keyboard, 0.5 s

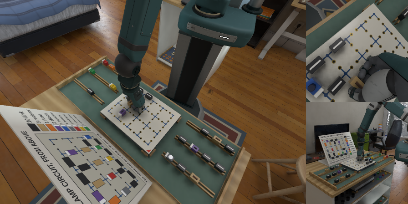R -76 531 364, -48 80 36, 64 60 -48, 11, tips 17 46 121, 22 71 100, 5 74 105. Base. Camera 599, 4 83 56, 100 -5 0

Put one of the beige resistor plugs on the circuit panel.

> f6 s1 x11
